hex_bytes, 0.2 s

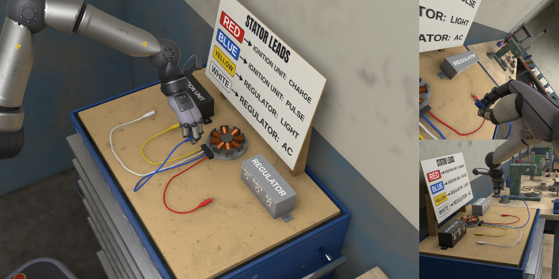R -42 925 928, 0 100 0, 49 -1 -87, 6, tips 12 29 105, 19 46 105, 6 47 105, -8 36 47. Base. Camera 1067, 0 71 70, 100 0 0

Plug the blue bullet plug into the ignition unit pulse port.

80A79D7FF8167FE7E7FFF800800800800800800800800800800800800800800800
